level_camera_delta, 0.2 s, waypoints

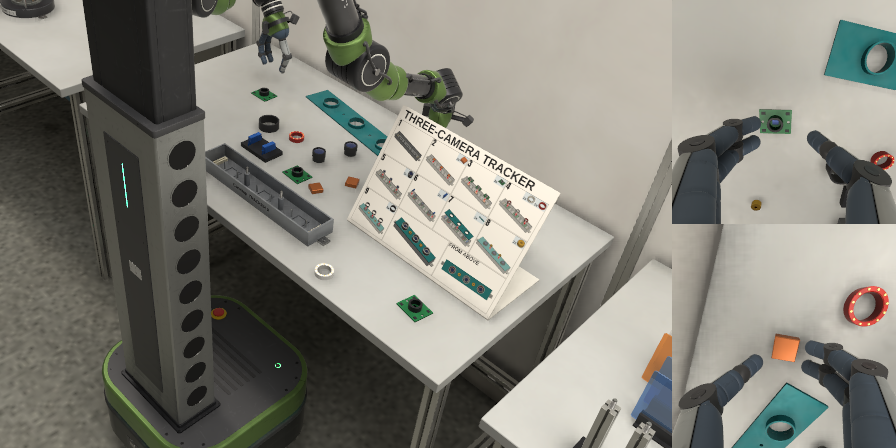R 343 1088 1657, 0 100 0, -26 0 -97, 43, tips 0 -32 146, 12 31 147, -12 26 147. L -97 1019 1955, 0 100 0, 66 0 -75, 50, tips 0 34 146, 12 -33 147, -12 -33 147. Base. Camera 1123, 5 63 77, 100 -8 0

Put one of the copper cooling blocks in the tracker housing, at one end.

R499519500500499500491t500505500i500495500m500495500 L500500500500500500501t500500500i500500500m500500500 B500500500
